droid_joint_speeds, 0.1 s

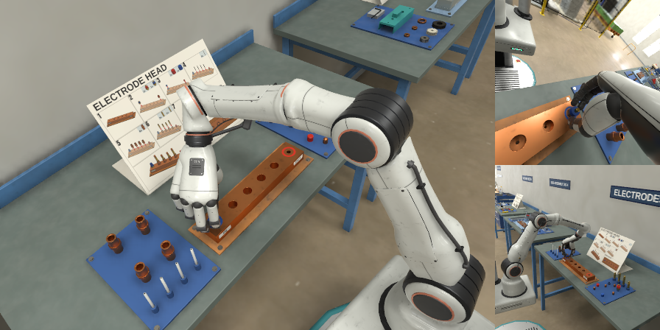R joints -11 28 83 -5 110 -165, 544 199 63, 2 1 -100, -70 72 -1, 28, tips 21 42 176, 34 91 178, 9 92 178, -14 57 94, -30 56 85. Torso joints 408. Base. Camera 46 449 826, 54 -41 -73, -66 -75 -7

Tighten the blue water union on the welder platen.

[0.00, 0.00, 0.00, 0.00, 0.00, 0.00, 0.79, 0.000, 0.000, 0.000, 0.000, 0.000, 0.000, 0.000, 0.000, 0.000, 0.000, 0.000, 0.000, 0.000, 0.000, 0.000, 0.000, 0.000, 0.000, 0.00]
